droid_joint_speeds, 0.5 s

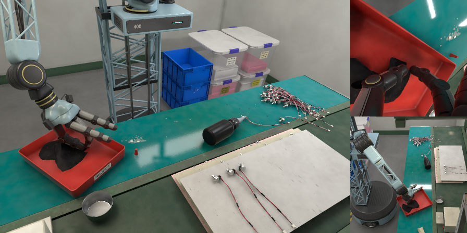R joints 69 59 25 100 5 33 -115, 553 -410 33, 25 36 -90, 49 75 44, 2, tips 0 -13 176, 30 124 158, 0 12 178, -30 123 158. Torso joints 555. Camera 1224 -439 633, -69 40 -61, 46 88 6

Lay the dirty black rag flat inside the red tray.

[-0.06, -0.04, 0.01, 0.13, 0.16, -0.24, 0.23, 0.96, 0.000, -0.002, -0.001, 0.000, 0.000, 0.000, 0.000, 0.000, 0.000, 0.000, 0.000, 0.000, 0.000]
